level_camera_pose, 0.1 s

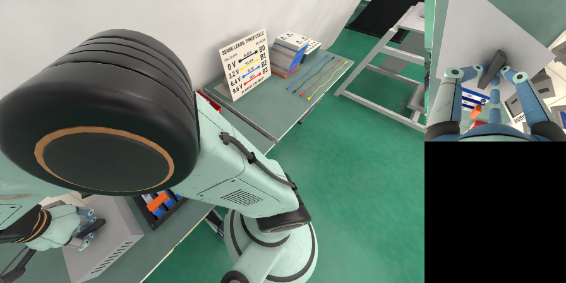R -368 497 14, 0 100 0, -69 0 73, 7, tips 0 -23 146, 4 3 146, -6 3 145. Base. Camera 650, 0 84 54, 100 0 0
R408624254500600500431500573007t500500500i500500500m500500500 B500500500

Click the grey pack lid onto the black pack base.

R411614256500600499431500573025t500525486i468481469m530483473
